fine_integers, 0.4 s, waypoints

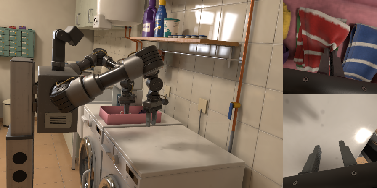R 505 -168 973, 0 0 -100, -82 -58 0, 41. L 527 316 895, 5 0 -100, -100 0 -5, 4. Base. Camera -46 -1429 1375, 35 92 -18, 94 -34 8
50451,-16801,97307,-27853,14463,-19,4089,52697,31627,89480,-22046,21944,-559,429,0,0,0

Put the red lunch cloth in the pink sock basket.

50470,-16812,97327,-27852,14462,-20,4089,52708,31635,89124,-21969,21848,-770,545,2,0,-4
